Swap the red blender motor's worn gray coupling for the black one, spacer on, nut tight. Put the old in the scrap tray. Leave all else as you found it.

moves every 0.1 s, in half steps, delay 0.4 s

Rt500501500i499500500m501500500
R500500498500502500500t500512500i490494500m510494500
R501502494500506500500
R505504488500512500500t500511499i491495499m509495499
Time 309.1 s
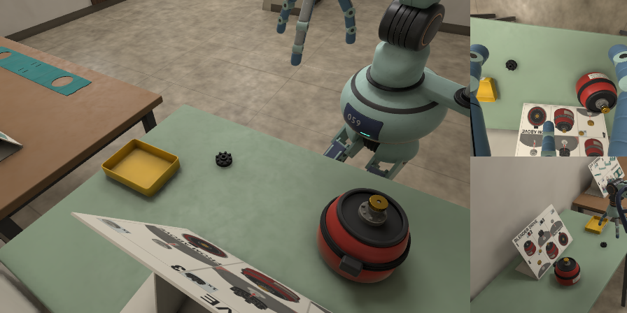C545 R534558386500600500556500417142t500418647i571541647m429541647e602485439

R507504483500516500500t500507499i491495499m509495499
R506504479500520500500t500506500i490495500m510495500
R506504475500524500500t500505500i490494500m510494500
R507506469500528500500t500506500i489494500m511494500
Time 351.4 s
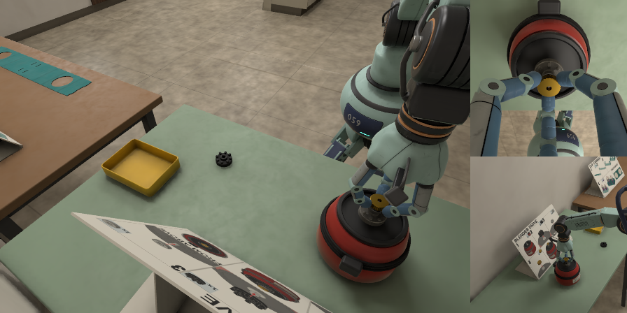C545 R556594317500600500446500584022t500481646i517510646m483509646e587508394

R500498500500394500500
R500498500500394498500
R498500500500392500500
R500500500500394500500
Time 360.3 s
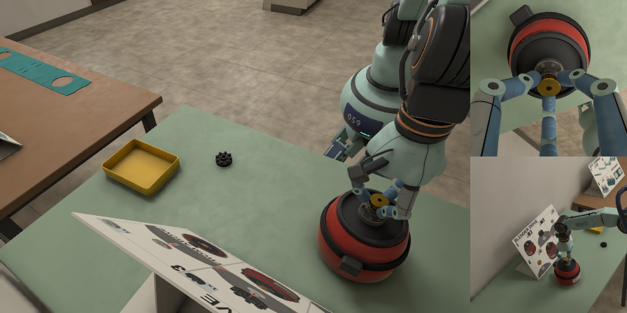C545 R556594317500600500501500600023t500481647i517510646m483510647e587508394

R500498500500410500500
R500498500500400500500t500509496i489493494m512492494
R500498500500394500500t500510496i488492494m514492493
R500498500500392500500t500511495i487492493m514491492
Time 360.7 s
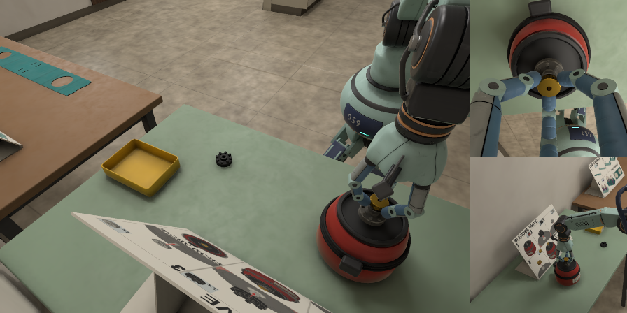C545 R556594317500600500460500592023t500481647i517510646m483510647e587508394

R500498500500394500500i488492493
R500498500500394500500
R500498500500396500500
R500498500500396500500
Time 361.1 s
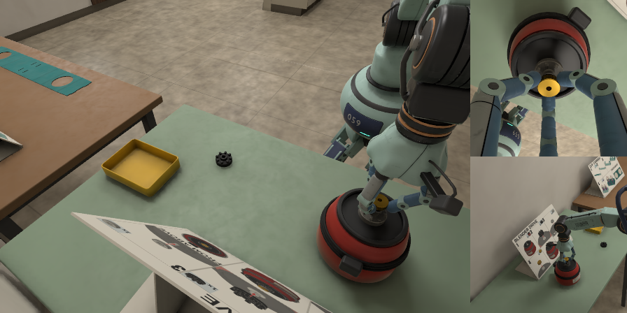C545 R556594317500600500408500538022t500481647i517510646m483510647e587508394

R500498500500394498500
R500498500500394498500
R500498500500394500500
R500498500500392500500
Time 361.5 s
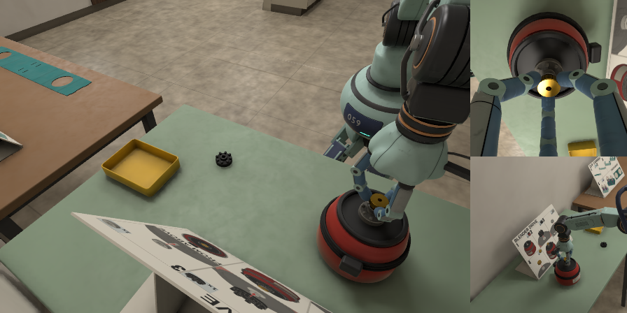C545 R556594317499600500408500460022t500481647i516510646m483509647e587508394

R500498500500394500500
R500500500500394500500
R500500500500392500500
R500500500500394500500
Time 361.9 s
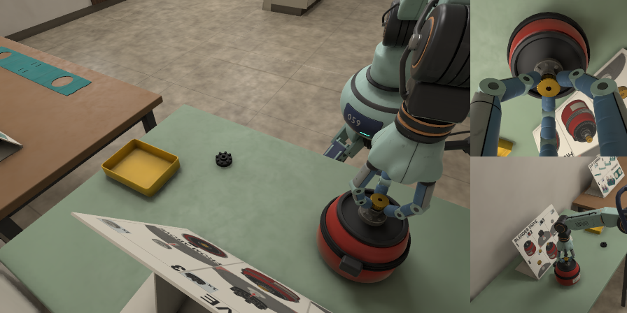C545 R556594317500600500465500406022t500481647i517509646m484509646e587508394

R500500500500396500500
R500500500500394500500
R500500500500394500500
R500500500500394500500
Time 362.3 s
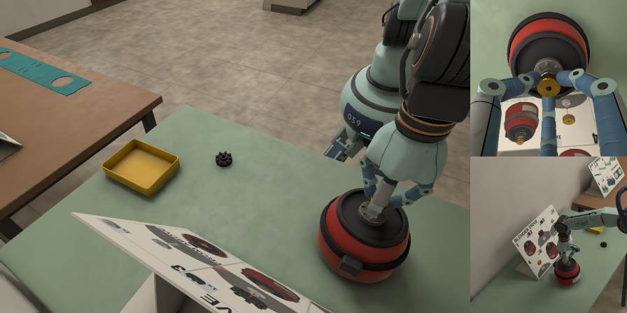C545 R556594317500600500553500415022t500481647i517509646m484510646e587508394

R500500500500394500500
R500500500500398500500
R500498500500404500500
R500498500498418500500
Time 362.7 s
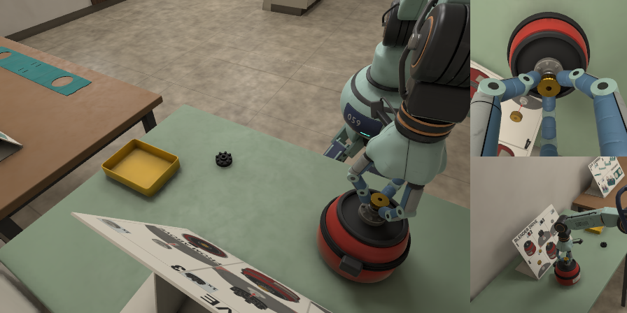C545 R556594317500600500595500470022t500481647i517509646m484510646e587508394

R500500500498430500500
R500500500500444500500
R500500500500458500500
R500500500500470500500
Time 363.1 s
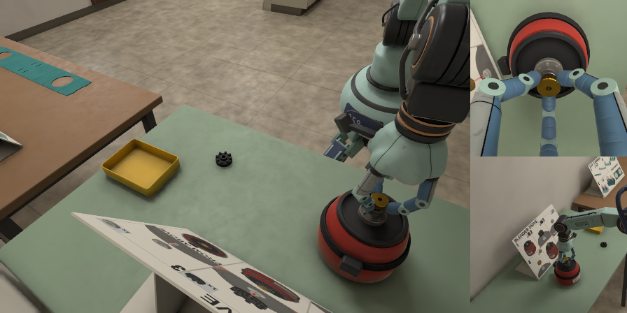C545 R556594317500600500590499543022t500481647i517509646m484510646e587508394

R500498500500484502500t500510496i489495495m511493495
Rt500508496i491496496m508494496
R500500500500500500500
hold
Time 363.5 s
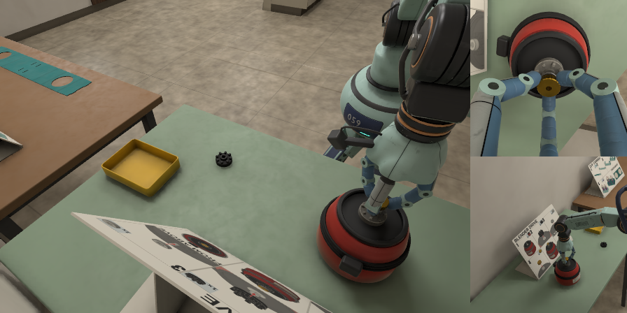C545 R556594317501600500567500574022t500481647i517509646m484510646e587508394

Rt500508497
hold
R500498500
R500496500
